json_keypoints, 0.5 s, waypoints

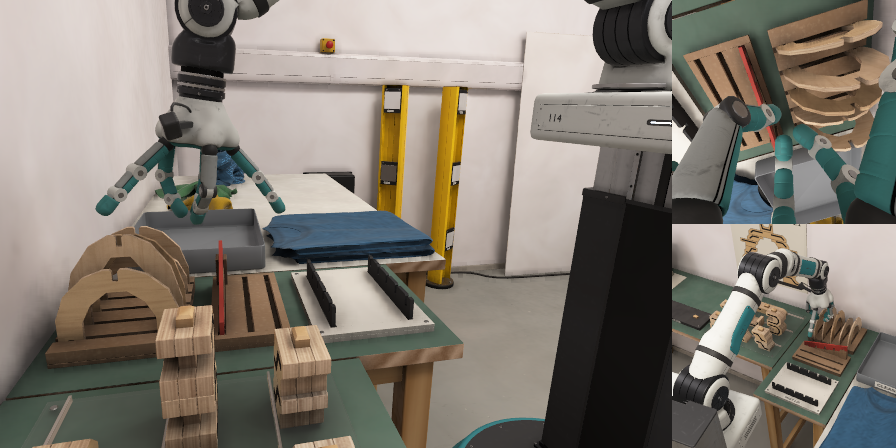R 751 -94 175, 13 -4 -99, 24 -97 7, 20, tips 0 -18 146, 113 -36 129, 10 14 146, -11 14 147, -112 -36 129. Base. Camera 781 525 320, -35 -90 -26, -93 36 2
{"arm": {"points": [735.6, -89.5, 293.7, 746.0, -75.0, 173.4, 755.4, -113.4, 176.1], "thumb": [0.0, -18.4, 146.4], "index": [112.7, -36.4, 129.0], "middle": [10.1, 14.0, 146.4], "ring": [-10.7, 14.3, 146.8], "little": [-112.4, -36.4, 129.2]}, "base": [0.0, 0.0, 0.000]}

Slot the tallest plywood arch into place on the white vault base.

{"arm": {"points": [797.6, -95.4, 303.6, 815.9, -78.4, 184.6, 812.2, -117.8, 185.0], "index": [111.9, -36.3, 129.7], "middle": [10.4, 14.0, 146.4], "ring": [-9.8, 13.5, 146.8], "little": [-112.5, -36.4, 129.1]}, "base": [0.5, 0.1, 0.000]}
